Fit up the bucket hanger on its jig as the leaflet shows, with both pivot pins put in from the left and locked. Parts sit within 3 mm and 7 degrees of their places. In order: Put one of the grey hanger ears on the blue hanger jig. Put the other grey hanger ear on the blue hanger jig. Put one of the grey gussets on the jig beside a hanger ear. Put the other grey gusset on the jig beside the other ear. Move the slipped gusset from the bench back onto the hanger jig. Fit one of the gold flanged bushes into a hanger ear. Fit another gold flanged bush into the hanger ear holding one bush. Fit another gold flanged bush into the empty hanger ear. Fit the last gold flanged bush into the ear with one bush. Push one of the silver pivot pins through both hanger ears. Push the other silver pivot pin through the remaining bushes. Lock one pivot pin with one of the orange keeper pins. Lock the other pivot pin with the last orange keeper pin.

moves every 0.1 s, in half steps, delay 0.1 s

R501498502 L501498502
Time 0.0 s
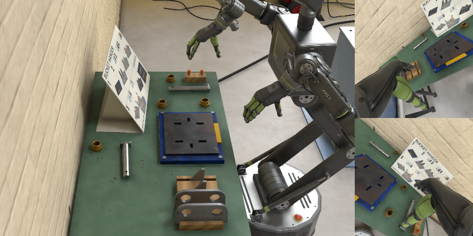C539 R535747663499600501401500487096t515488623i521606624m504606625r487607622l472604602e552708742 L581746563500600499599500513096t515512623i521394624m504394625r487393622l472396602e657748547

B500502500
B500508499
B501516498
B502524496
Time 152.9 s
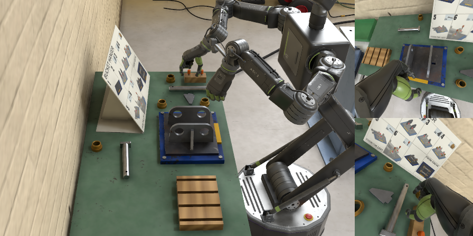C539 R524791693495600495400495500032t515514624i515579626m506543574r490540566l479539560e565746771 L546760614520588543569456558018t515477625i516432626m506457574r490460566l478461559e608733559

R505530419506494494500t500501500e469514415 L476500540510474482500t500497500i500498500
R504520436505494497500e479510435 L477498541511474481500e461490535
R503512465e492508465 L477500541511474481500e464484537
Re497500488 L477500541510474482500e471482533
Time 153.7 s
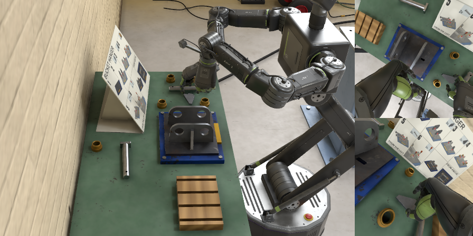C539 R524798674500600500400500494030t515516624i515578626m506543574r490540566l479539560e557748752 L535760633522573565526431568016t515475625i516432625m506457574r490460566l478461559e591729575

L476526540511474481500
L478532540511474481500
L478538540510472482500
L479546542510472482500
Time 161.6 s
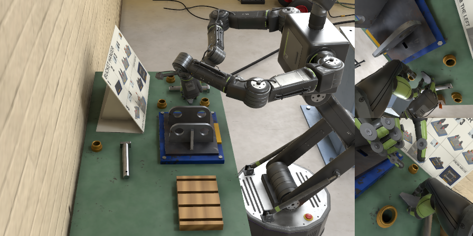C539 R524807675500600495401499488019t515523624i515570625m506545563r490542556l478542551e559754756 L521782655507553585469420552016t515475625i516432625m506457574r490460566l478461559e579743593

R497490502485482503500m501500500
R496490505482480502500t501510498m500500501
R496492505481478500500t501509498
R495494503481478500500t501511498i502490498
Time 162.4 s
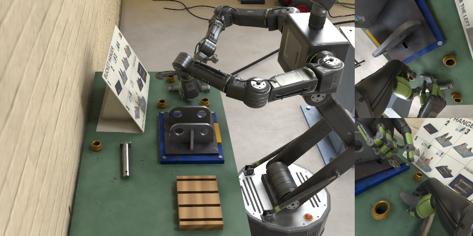C539 R521805675506595470410492458020t515523624i515570626m506545563r490543556l478542551e566755772 L521782655507553585469420552016t515475625i516432625m506457574r490460566l478461559e579743593

R493494504481476496500t502518496i503482495
R491492504481476496500
R489494502482478495500
R491494501484480494500
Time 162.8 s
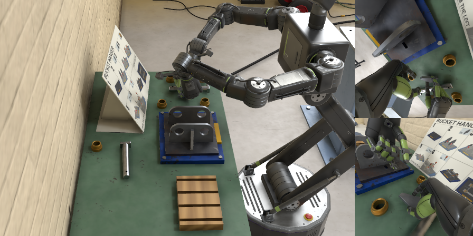C539 R520803675516590458419488443019t514523624i516570626m506545562r490543556l478542551e568754775 L521783655507553585469420552016t515475625i516432625m506457574r490460566l478461559e579743593

R493494500487482494500
R494494502488484496500
R496494500488484496500
R497496499490486495500
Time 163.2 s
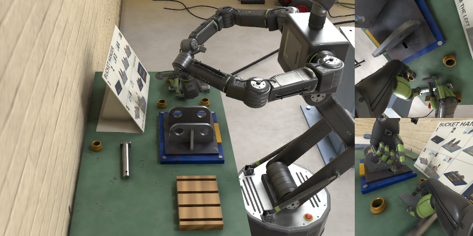C539 R517803676526584452426485434019t514523624i516570626m506545562r490543556l478542551e569759774 L521783655507553585469420552016t515475625i516432625m506457574r490460566l478461559e579743593

R497496499492490495500
R500496500496494498500
R502496499499496498500t503518495
hold
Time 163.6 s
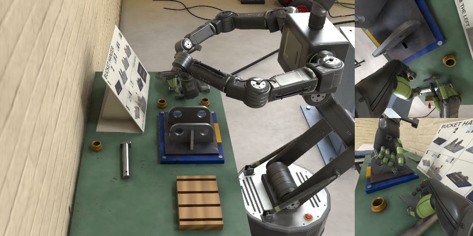C539 R517802676532580450431483429019t514523624i516570626m506545562r490543556l478542551e569763772 L521783655507553585469420552016t515475625i516432625m506457574r490460566l478461559e579743593

hold
hold
hold
hold
L502510506
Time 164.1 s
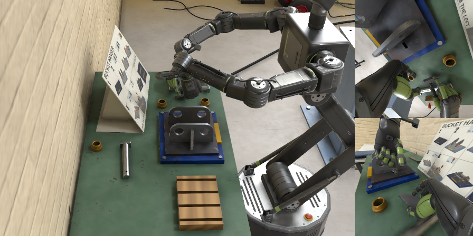C539 R517802675533580450432483429019t515523624i516570626m506545562r490543556l478542551e569763771 L521782655507553585469420552016t515475625i516432625m506457574r490460566l478461559e579743593

L500522514501500502500
L498532523
Rt503518496i501482495 L497538525
L498540527498498501500e492512522
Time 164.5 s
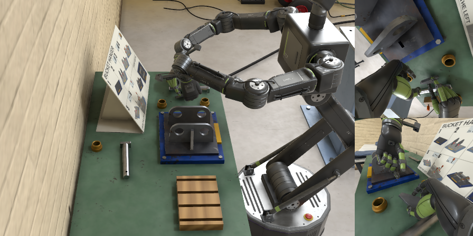C539 R517802675533580450432483429019t515523624i516570626m506545562r490543556l478542551e569763771 L520787658507552585469420552016t515475625i516432625m506457574r490460566l478461559e578746595

L500538529
L500530529
L501524528
L503520527
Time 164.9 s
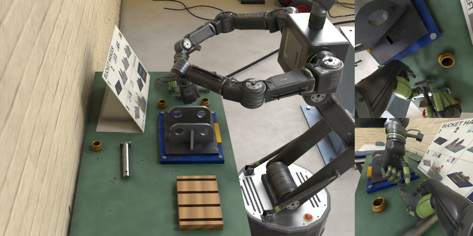C539 R517802676533580450432483429019t516523624i514569625m506545562r490543556l478542551e569763772 L520796665506553585469420552016t515475625i516432625m506457574r490460566l478461559e577749600

L505516526
L505510518
L504508514
L504504507
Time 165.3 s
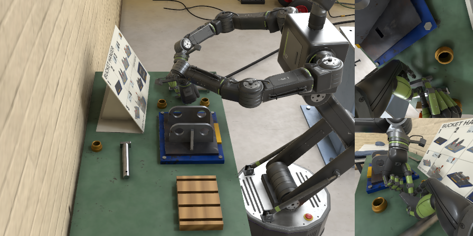C539 R517802676533580450432483429019t516523624i514569625m506545562r490543556l478542551e569763772 L520800670506553585469420552016t515475625i516432625m506457574r490460566l478461559e576751603

hold
L502498499501500502500
hold
hold
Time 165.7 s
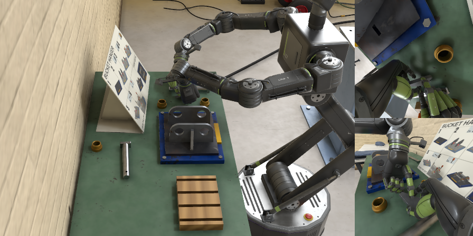C539 R517802676533580450432483429019t516523624i514569625m506545562r490543556l478542551e569763772 L520800671506553585470420552016t515475625i516432625m506457574r490460566l478461559e576752604

L503496498
hold
Rt501518495
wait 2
L503498498
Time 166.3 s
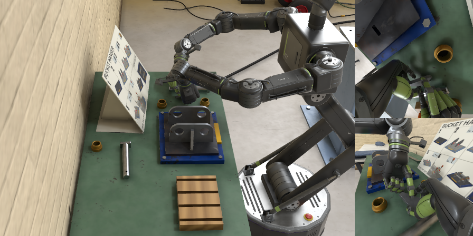C539 R517802676533580450432483429019t516523624i514569625m506545562r490543556l478542551e569763772 L520800671505553585470420552016t515475625i516432625m506457574r490460566l478461559e576752604

L504498495
hold
hold
hold
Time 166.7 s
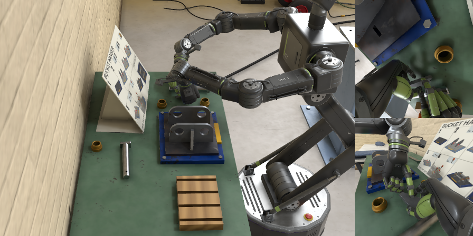C539 R517802675533580450432483429019t516523624i514569625m506545562r490543556l478542551e569763772 L520800671505553585470420552016t515475625i516432625m506457574r490460566l478461559e576752603

Lt500494500i500505500
Rt500518496
Li500505500
Lt500495500i500505500
Lt500495500i500505500
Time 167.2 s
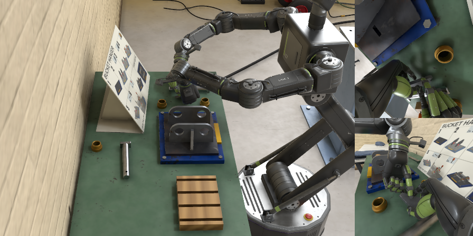C539 R517802676533580450432483429019t514523624i514569625m506545562r490543556l478542551e569763772 L520800671505553585470420552007t515469625i516437626m506457574r490460566l478461559e576752603

Li500505500
Lt499495500i500505500
Lt500495500i501505500
Lt500498499i500502499
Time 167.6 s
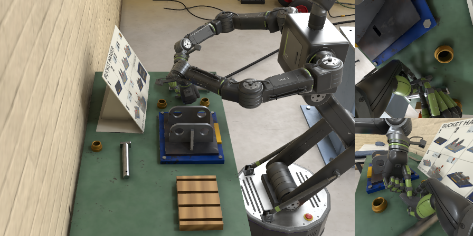C539 R517802676533580450432483429019t514523624i514569625m506545562r490543556l478542551e569763772 L520800671505553585470420552000t515465625i516442626m506457574r490460566l478461559e576752603

Lt501492497i502509497m500500499r500500499
Lt502485494i503516493m500500497r500500497l501500497
Lt502480492i504520492
Lm500500497r500500497
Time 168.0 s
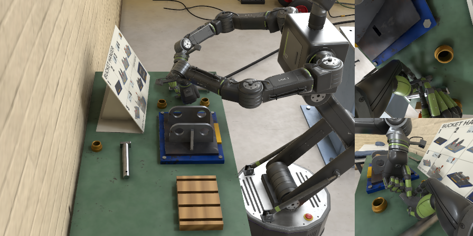C539 R517802676533580450432483429019t514523624i514569625m506545562r490543556l478542551e569763772 L520800671506553585470420552000t516463624i517443625m506457572r490460564l479461557e576752603

Li500520491m500500497r500500497l500500498
Li494520490m500500497l500500498
Rt501511497i502488497 Lt506486495i493521490m500500497r500500497l500499498
Rt499505499i501494499m500500501 Lt510490497i495518492m500500497r500500497l501499498
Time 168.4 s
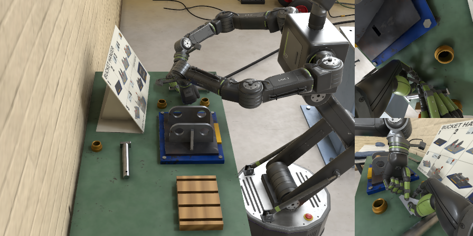C539 R517801675533580449432483429004t517534622i516560623m506545562r490543556l478542551e568763772 L520801671505553585470420552000t509459622i520443626m506457569r490460561l479460555e576752604

Ri501494499m500500502r500500501l501499501 Lt514486495i502517493m500500497l500499498
Rt498507499i501492498 Lt515485495i503515494m500500497r500499498l500499498
Rt498508498i501490497 Lt513486495i502514494m500500497
Rt499509497i502488496 Lt511487495m500499498r500499499l500499498
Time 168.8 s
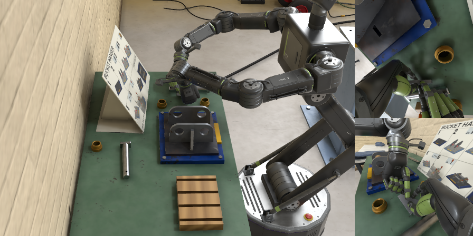C539 R516801676533580449432483429002t518535623i516561624m506545564r490543557l479541552e568763772 L520801671505553585470420552000t514461624i517442626m506456565r490460558l479459552e576752603

Lt506489496i502515494r499499499
R504506500t500504499i501490497 Li502515495m500499499
Rt500504499i501489496 Lt503490497r500499499
Rm500500499r500500499l500501499 Lr500498499
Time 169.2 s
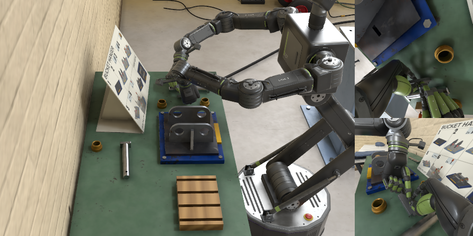C539 R516801676533580449432483429000t517542621i516556623m506545564r490543557l479541552e568763771 L520800671505553585470420552000t518461624i516441626m506455563r490459557l478458551e576752603

Rt500504499 Lt502491497
R506504501t500502499i502493497m500499500l500501500
R504500502t499495502i500500499m500499505r499500503l501499503
R500492507t498487504i499509502m500497506r500499504l501497505
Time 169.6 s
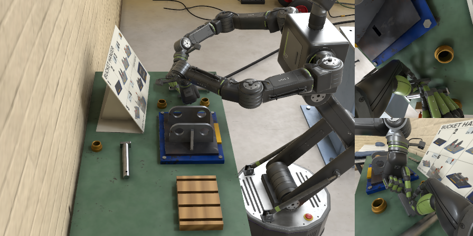C539 R516801676533580449432483429000t517543620i517555623m506544564r490543556l478542551e569763772 L520801671505553585470420552000t518461624i516441626m506455563r490457556l478458551e576752603

R496482512t498484504i498512502m500500506r500498508l501498507
R493472514t499486502m500500503l500499505
R490466518t500494501m500500502r500499504l500500504e499482506
R489466519t500498500m500500502r500500502e498482504 Lt500490497
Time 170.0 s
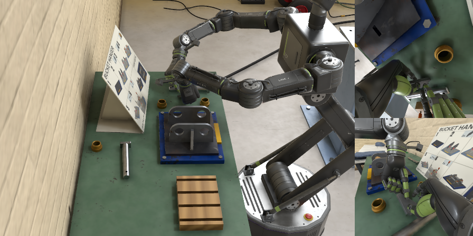C539 R515797679533580450432483429013t515527624i515567625m506543570r490541564l479539559e569762773 L520800671505553585470420552000t519462624i516442626m506455563r490457556l478458551e576752603

R489470516m500500502e499488503
R495478510m500500502r500500501e498492501
Rm500500502e496496498
hold
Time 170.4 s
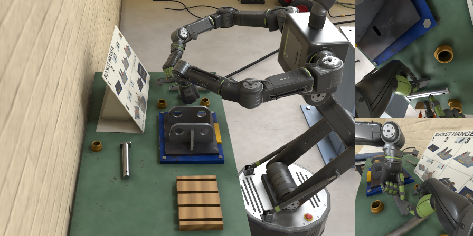C539 R513792682533580450432483429014t515526624i515568625m507543572r490541566l479539560e569759774 L520800671505553585470420552000t518462624i516442626m506455563r490457556l478458551e576752603

Rm500501502
hold
Lt499490496
hold
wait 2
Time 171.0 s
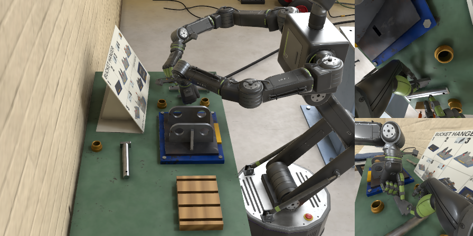C539 R513792682533580450432483429014t515526624i515568625m507544575r490540566l479539560e568758774 L520800671505553585470420552000t517462624i516442626m506455563r490457556l478458551e576752603

Lt500490497i503515494
R502498496
hold
hold
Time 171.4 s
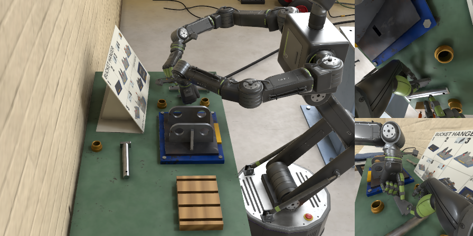C539 R513792682533580450432483429014t515526624i515568625m507544575r490540566l479539560e568758774 L520800671505553585470420552000t517463624i516443625m506455563r490457556l478458551e576752603

hold
R495498503 L503488498t500487496
R485498507 L503478498
R478496507 L503466498498502501500
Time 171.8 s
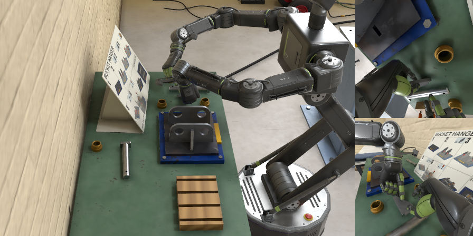C539 R512792682533580450432483429014t515526624i515568625m507544575r490540566l479539560e568759774 L520800671506553585470420552000t517464624i517444625m506455563r490457556l478458551e576751603

R473498510 L502460496497506502500
R470496512 L500460488494514506500
R472498511 L499464479490524511500
R477498508 L501470476487530513500
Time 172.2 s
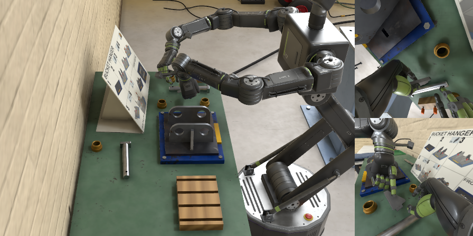C539 R506792685533580450432483429014t515526624i515568625m507544575r490540566l479539560e566759770 L520793670509555583474421555000t517463624i517443625m506455563r490457556l478458551e575747604

R483496504 L502476477487530513500
R492496503 L500480478487528513500
L500482478486528511500
L502484477486530511500
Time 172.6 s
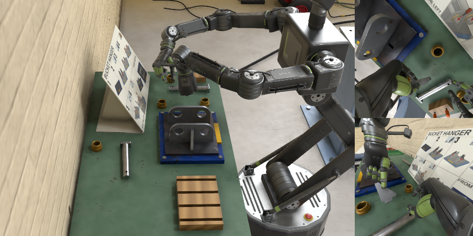C539 R501792686533580450432483429014t515526624i515568625m507544575r490540566l479539560e565759767 L520788664520565574495426567000t517463624i517443625m506455563r490457556l478458551e575742605

L502486477485530514500
R502498499 L501488476485528514500e502478496
L502490477487528513500e501478497
L500490478487530513500
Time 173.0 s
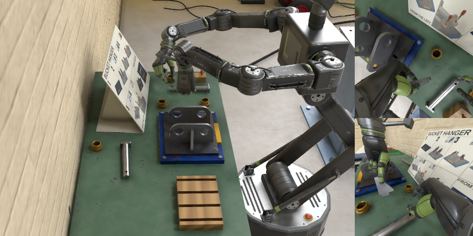C539 R501792686533580450432483429014t515526624i515568625m507544575r490540566l479539560e565759767 L520786659529574560518434573000t517463624i517443625m506455563r490457556l478458551e575737604

L503492479487530513500
L502490477487528513500
L502494477487528513500
L503494479487528513500
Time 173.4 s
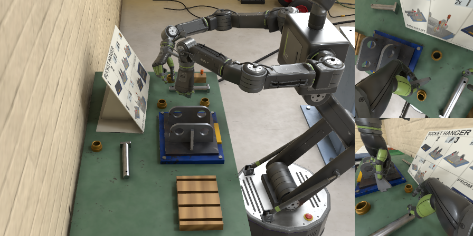C539 R501792686533580450432483429014t515526624i515568625m507544575r490540566l479539560e565759767 L520785654533583545540444573000t517463624i517443625m506455563r490457556l478458551e576734602

L503494479487528513500
L503494479487530513500
L505494478484530513500
L504494476484528513500
